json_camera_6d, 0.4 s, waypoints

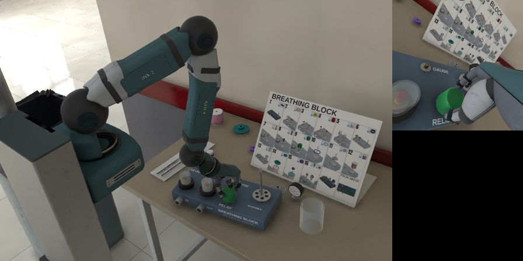R 112 203 1328, 12 83 54, 92 -29 25, 25, tips 10 18 125, 19 71 126, 6 44 69. Base. Camera 996, -12 -83 -54
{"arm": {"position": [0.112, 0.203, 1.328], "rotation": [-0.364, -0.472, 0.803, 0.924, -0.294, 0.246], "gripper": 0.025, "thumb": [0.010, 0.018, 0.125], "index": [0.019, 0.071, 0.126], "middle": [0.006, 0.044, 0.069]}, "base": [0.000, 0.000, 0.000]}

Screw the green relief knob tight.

{"arm": {"position": [0.112, 0.203, 1.327], "rotation": [-0.363, -0.472, 0.803, 0.924, -0.293, 0.246], "gripper": 0.031, "thumb": [0.017, 0.012, 0.125], "index": [0.014, 0.077, 0.125], "middle": [0.006, 0.044, 0.069]}, "base": [0.000, 0.000, 0.000]}
